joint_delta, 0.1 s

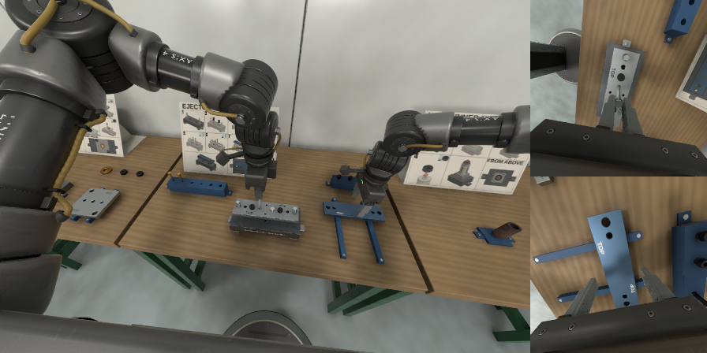R joints 109 34 -124 105 -64 9 -109, 519 -283 72, 0 0 -100, 100 -5 0, 76. L joints 117 7 -107 110 -68 21 99, 450 51 181, 0 0 -100, 100 -5 0, 13. Torso joints 731. Base. Camera 131 7 578, 69 6 -72, 9 -100 0

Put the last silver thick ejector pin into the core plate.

L493499498503502491503497
